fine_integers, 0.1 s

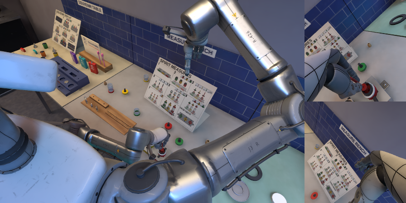R 600 -207 500, 0 0 -100, 100 0 0, 104, tips 9 -10 133, 25 112 135, 7 113 135, -11 113 131. L 446 -169 109, 13 -4 -99, -86 50 -14, 0, tips 17 -39 134, 18 -58 136, 7 -47 76, -11 -44 67. Base. Camera -2 -281 892, 65 24 -72, 36 -93 1
60009,-20723,49970,-22194,-22205,14,10370,877,-993,13308,2489,11226,13491,651,11268,13534,-1137,11309,13134,44586,-16912,10935,-15234,26308,-1523,0,1666,-3906,13403,1757,-5796,13590,702,-4718,7559,-1090,-4393,6662,0,0,0

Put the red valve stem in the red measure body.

60035,-20724,49957,-22196,-22207,22,10370,878,-985,13311,2491,11221,13493,655,11266,13535,-1140,11305,13136,44764,-16949,10277,-15234,26312,-1532,0,1621,-4232,13394,1857,-5496,13522,699,-4717,7547,-1091,-4395,6652,16,11,4
